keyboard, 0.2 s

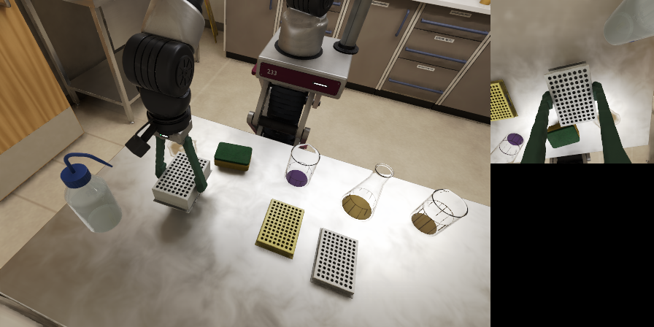R -107 448 341, 0 100 0, -95 0 32, 82. Camera 1409, 6 75 66, 100 -7 0

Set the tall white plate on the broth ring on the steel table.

> a15 f7 w25 e1 x9
